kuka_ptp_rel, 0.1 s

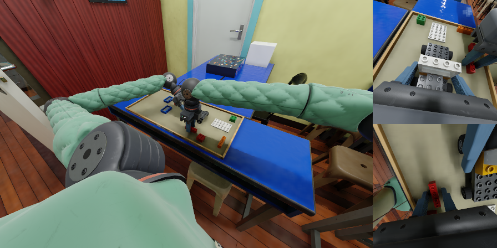R joints 96 -19 -95 99 95 -82 6, 381 431 776, -1 0 -100, 93 36 -1, 32. L joints 120 114 -119 126 122 -68 118, 465 524 792, 27 -71 -64, -93 -36 0, 80. Torso joints 454. Camera 105 77 1218, 42 60 -68, 82 -58 0

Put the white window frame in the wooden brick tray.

R: PTP_REL {A1 0.09, A2 0.08, A3 0.17, A4 0.17, A5 0.09, A6 -0.11, A7 0.09}
L: PTP_REL {A1 -0.21, A2 -0.18, A3 0.40, A4 0.18, A5 -0.51, A6 -0.19, A7 0.50}
